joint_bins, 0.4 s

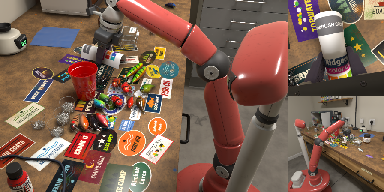R joints -12 15 25 55 -7 94 1, 499 247 914, 24 15 -96, 54 -84 0, 41. Torso joints 178. Camera -250 627 1401, 63 -47 -62, -59 -81 3

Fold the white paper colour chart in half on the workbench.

128 128 128 128 128 128 128 54 128
